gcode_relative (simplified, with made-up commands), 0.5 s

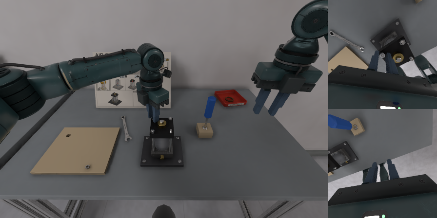R 420 -274 256, 0 0 -100, -17 -99 0, 28. L 500 37 161, 0 0 -100, -76 -65 0, 20. Base. Head 0 38. Camera 116 0 495, 79 0 -62, 0 -100 0

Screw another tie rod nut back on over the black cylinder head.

T2 G91 G1 X0.2 Y-0.7 Z-0.2 A0.0 B0.0 C62.6 S20.1
